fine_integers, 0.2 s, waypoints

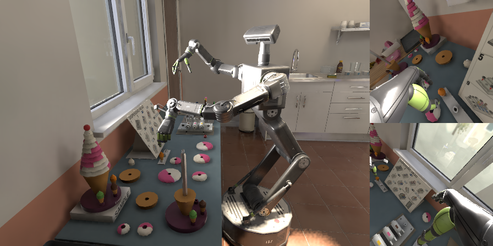R 472 -346 442, -1 18 -98, 100 10 1, 96, tips 15 -12 123, 21 106 124, 4 106 125, -13 107 122, -28 104 102. L 653 157 122, 11 -6 -99, -45 -89 0, 24, tips 15 -20 125, 15 -74 125, 6 -43 74, -10 -40 66, -21 -39 60. Base. Camera 634 1272 648, -9 -93 -35, -99 11 -4
47194,-34553,44176,-20165,-22260,-1975,9600,1502,-1209,12305,2110,10570,12422,395,10638,12530,-1255,10677,12160,-2816,10442,10219,65289,15673,12191,30197,-7206,1867,2386,1477,-1961,12460,1506,-7395,12533,586,-4299,7376,-990,-4026,6599,-2107,-3939,5981,0,0,0

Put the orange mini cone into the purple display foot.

47201,-34531,44178,-20163,-22260,-1979,9600,1492,-1200,12307,2112,10562,12425,393,10631,12533,-1256,10665,12164,-2816,10434,10224,65977,16195,10415,30211,-7198,1873,2415,1488,-1904,12461,1495,-7352,12528,577,-4319,7409,-995,-4020,6533,-2166,-3949,5935,-7,-10,-2
